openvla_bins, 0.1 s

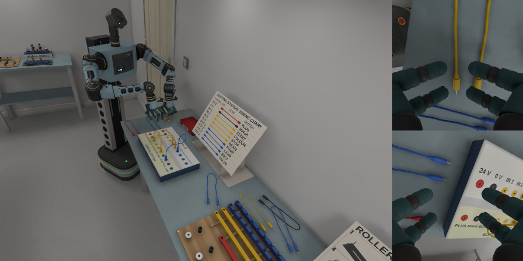R -265 -73 1361, 14 90 42, 76 17 -63, 57, tips 19 -37 119, 19 36 119, -19 36 119, -19 -36 119. L -212 -121 1574, -9 81 58, 77 42 -47, 22, tips 19 19 109, 19 -19 109, -19 -19 109, -19 19 109. Base. Camera 862, 9 -81 -58

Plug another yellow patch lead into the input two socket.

128 128 128 128 128 128 130 128 128 128 128 128 128 128 128 128 128 128 128 128 131 130 128 128 128 51 128 128 128 128 128 128 128 128 128 128 128 128 128 128 128
